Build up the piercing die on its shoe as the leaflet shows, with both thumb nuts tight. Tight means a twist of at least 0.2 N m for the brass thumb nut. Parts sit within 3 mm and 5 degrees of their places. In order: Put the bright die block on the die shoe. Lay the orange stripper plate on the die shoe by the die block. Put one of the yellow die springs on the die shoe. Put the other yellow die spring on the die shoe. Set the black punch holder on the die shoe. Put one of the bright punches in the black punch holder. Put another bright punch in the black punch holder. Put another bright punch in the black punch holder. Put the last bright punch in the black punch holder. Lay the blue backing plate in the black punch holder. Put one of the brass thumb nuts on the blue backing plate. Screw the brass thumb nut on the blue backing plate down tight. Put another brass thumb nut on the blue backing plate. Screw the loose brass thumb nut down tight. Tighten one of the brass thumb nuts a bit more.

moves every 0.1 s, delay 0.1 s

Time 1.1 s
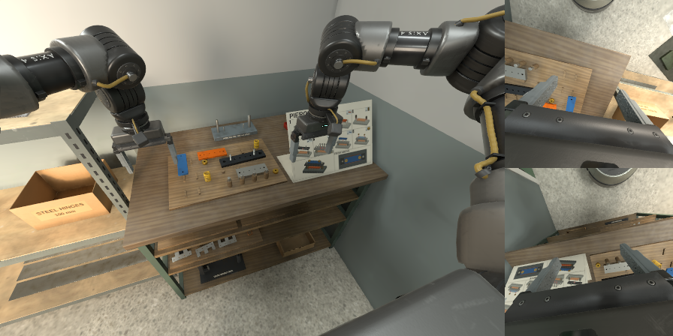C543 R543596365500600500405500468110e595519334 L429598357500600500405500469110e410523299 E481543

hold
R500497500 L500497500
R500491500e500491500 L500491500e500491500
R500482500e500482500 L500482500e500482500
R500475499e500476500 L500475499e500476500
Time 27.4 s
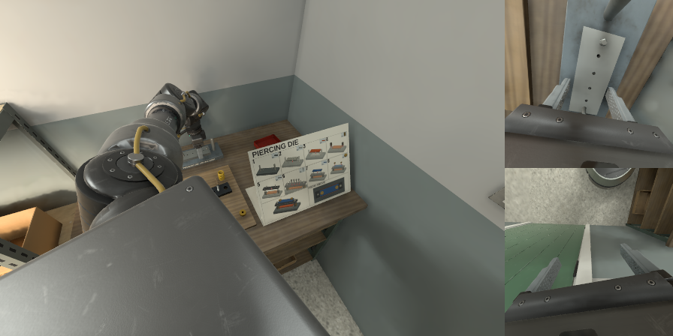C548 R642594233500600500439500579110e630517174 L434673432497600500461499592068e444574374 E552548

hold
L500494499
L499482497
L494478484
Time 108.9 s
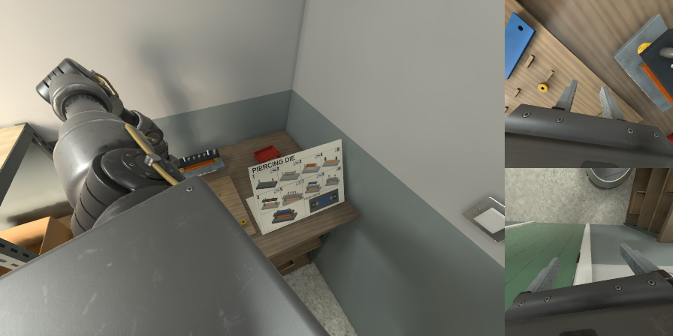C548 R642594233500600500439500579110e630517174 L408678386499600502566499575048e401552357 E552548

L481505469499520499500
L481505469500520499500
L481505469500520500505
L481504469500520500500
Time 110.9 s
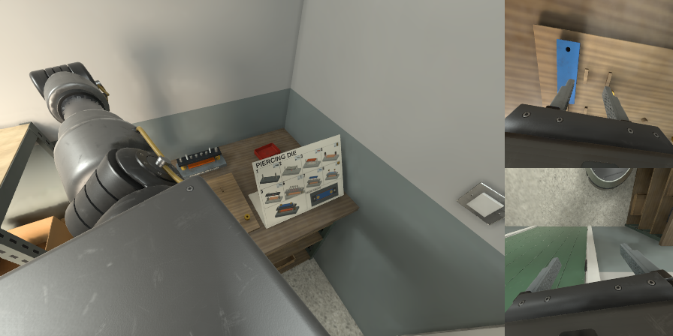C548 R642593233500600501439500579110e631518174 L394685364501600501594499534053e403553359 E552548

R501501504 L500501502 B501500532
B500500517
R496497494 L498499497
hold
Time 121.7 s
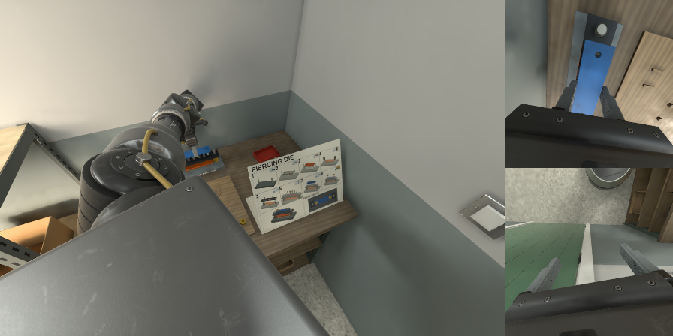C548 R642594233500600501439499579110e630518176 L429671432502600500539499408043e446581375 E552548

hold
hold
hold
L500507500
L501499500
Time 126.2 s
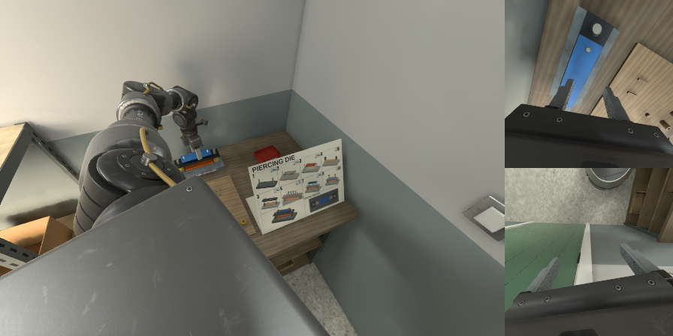C548 R642593233500600500439500579110e631517174 L434669424502600500561499421055e428570371 E552548

L513503481499480500503
L512503480499480500500
L512503480499480500500
L512502480500480500496
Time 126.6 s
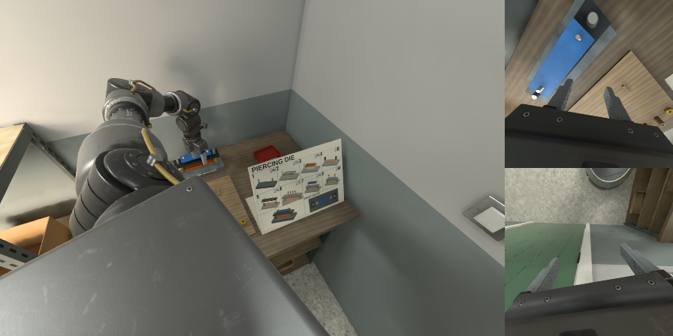C548 R642593233500600500439500579110e630517174 L439670416501600499580499441058e420567368 E552548

L512502480500480500495
L512503480499480499500
L512503480499480500500
L512503480499480500500
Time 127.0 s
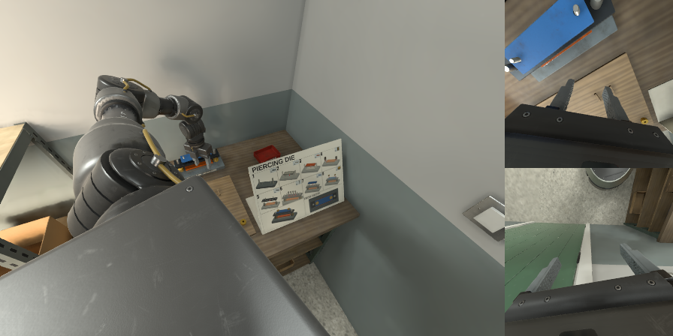C548 R642593233500600500439500579110e630517174 L444671408501600499594498466053e417565366 E552548

L512502480499480500500
L511502480499480500500
L512502480500481500503
L512503481500480500500
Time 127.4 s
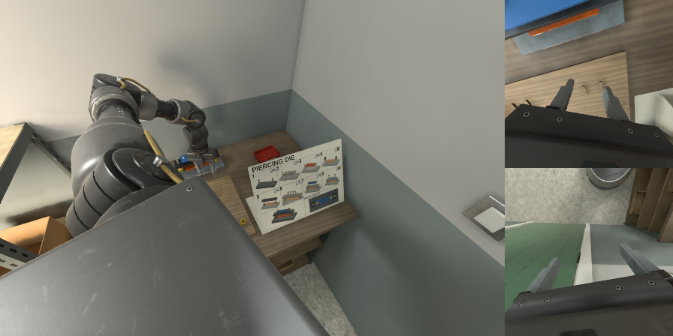C548 R642593233500600500439500579110e630517174 L448672400501600499600499493053e415564365 E552548

L512503481499480500500
L512503480499480500495
L512503480499481500500
L511503480499480500500
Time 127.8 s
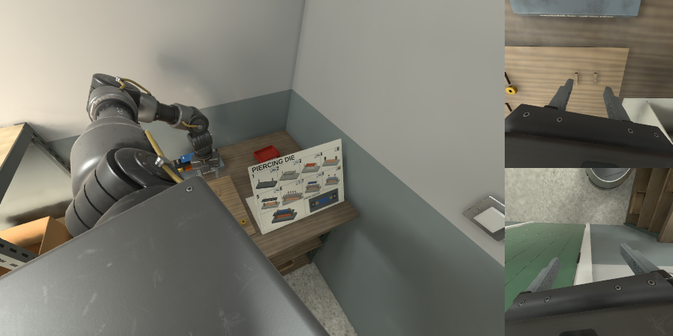C548 R642593233500600500439500579110e630517174 L453673392501600500598499521055e414563365 E552548

L511502480499480500500
L512502481500480500500
L513502481500480500500
L512503481500480500500
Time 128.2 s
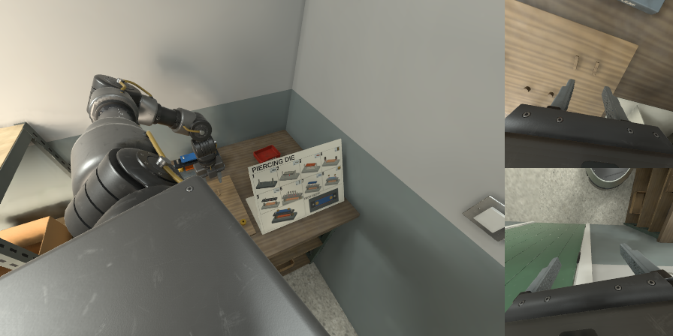C548 R642593233500600500439500579110e630517174 L458674384501600500588499548052e414564365 E552548

L511503481499480501503
L511503480499480501500
L512502480499481500495
L513502480500481500500
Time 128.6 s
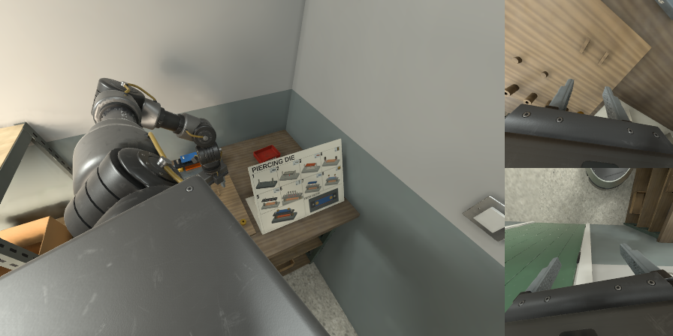C548 R642593233500600500439500579110e630517174 L462676376501600500571500570055e415566365 E552548

L513502482500480500494
L513503482500480500500
L514503482499480500500
L514503483499480501500
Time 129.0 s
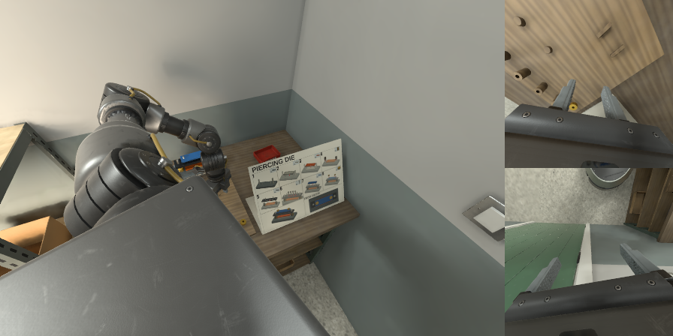C548 R642593233500600500439500579110e630517174 L468677368501600500549499587049e417569366 E552548

L515502484500480501500
L516503484500480500503
L516503485500480500496
L516503485499480500500
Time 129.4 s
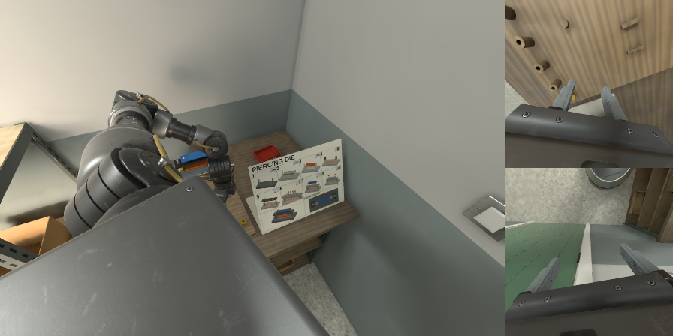C548 R642593233500600500439500579110e630517174 L474678362501600500522500598049e421574366 E552548

L517502486500481500492e515510504
L517502486500481501500e517512504
L519502486500480501500
L518503486499480500500
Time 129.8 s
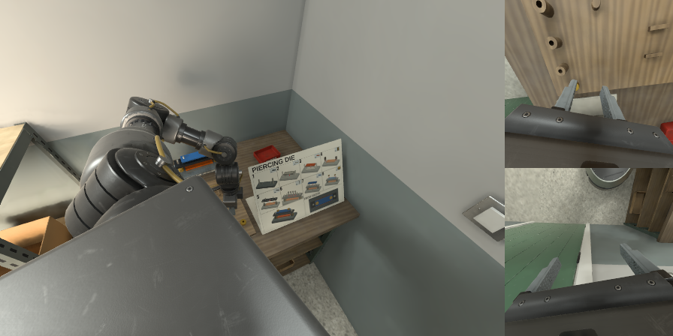C548 R642593233500600500439500579110e630517174 L481679356500600500495500600044e427579368 E552548

L518503487500480500500
L517503487500480500503
L515505489500484500500
L510510492500489500500
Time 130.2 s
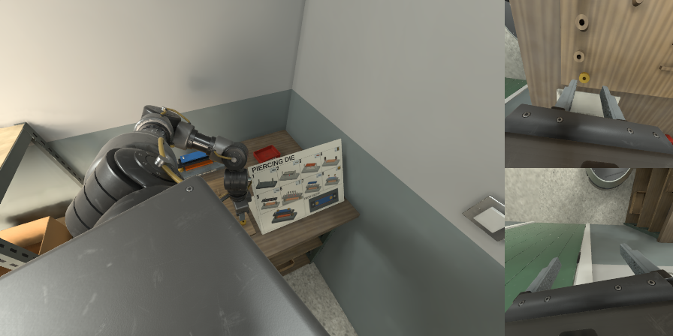C548 R642593233500600500439500579110e630517174 L488680350501600500467500594046e434586368 E552548

L505511496500494501494
hold
hold
L500500500
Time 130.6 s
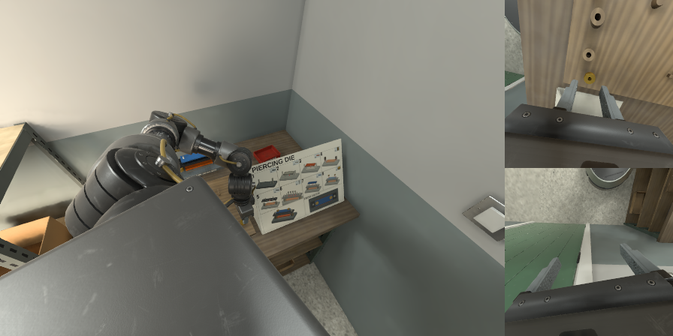C548 R642593233500600500439500579110e630517174 L490683349500600500460500592041e437590367 E552548

hold
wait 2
L500507500
L499516500
L498523500
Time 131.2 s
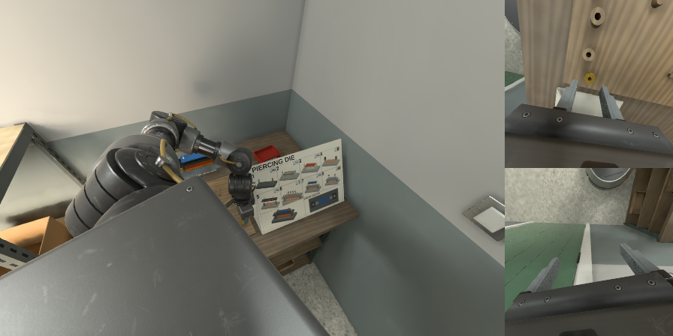C548 R642593233500600500439500579110e630517174 L490684349500600500460500592041e437590367 E552548

L499525501
L499521501
L500515500
L500508500
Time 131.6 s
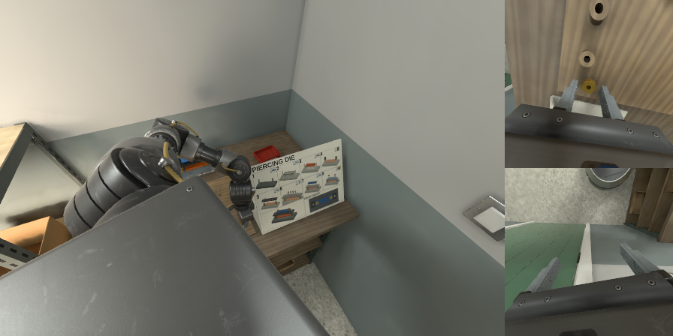C548 R642593233500600500439500579110e630517174 L490694349500600500460500592041e438595365 E552548

hold
hold
L500499500501500500474
hold
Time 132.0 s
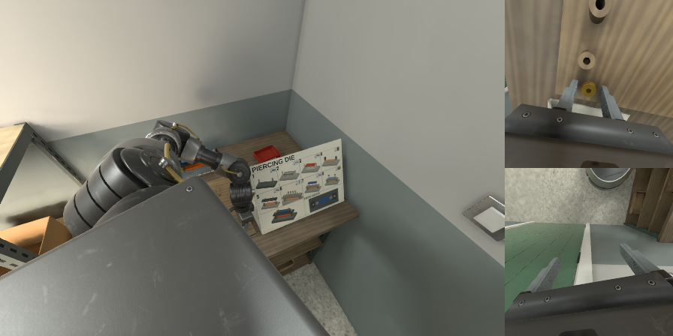C548 R642593233500600500439500579110e630517174 L490696349500600500460500592041e438596365 E552548

L500500499500500500500
hold
hold
L500500500
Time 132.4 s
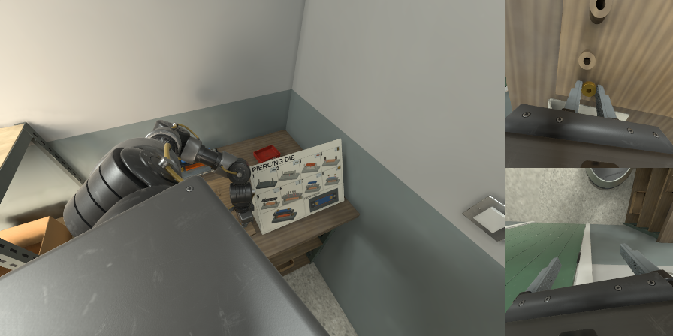C548 R642593233500600500439500579110e630517174 L490696349500600501460499592025e438596364 E552548

L500499500
L500494500
L500487500
L500482500
L500481500
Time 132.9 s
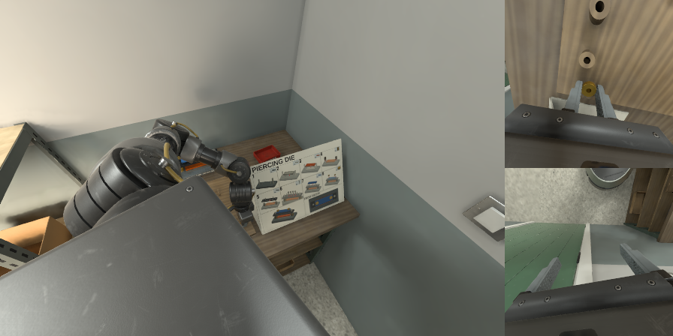C548 R642593233500600500439500579110e630517174 L490693349500600501460499592025e437595365 E552548

L500488500
L500495500
hold
L500500500
